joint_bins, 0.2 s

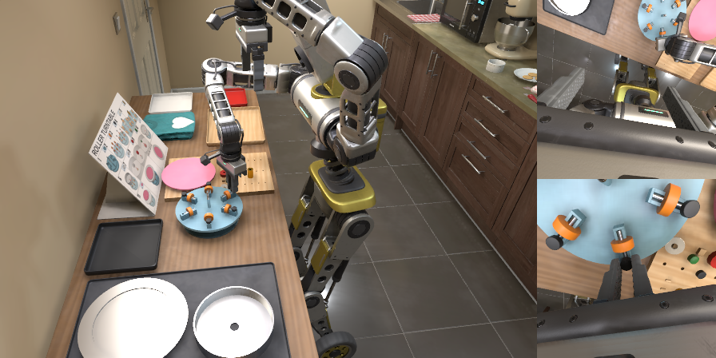R joints 96 19 -107 113 -90 74 -108, 342 -22 90, 0 0 -100, 36 -93 0, 15. L joints 167 24 -122 76 -27 115 -134, 307 151 548, 0 0 -100, 0 -100 0, 110. Torso joints 447. Base. Camera 506 1025 921, -21 -77 -60, -96 26 0

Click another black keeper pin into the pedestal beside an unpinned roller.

127 128 127 127 127 127 128 1 128 128 128 128 128 128 128 255 128 128 128 128
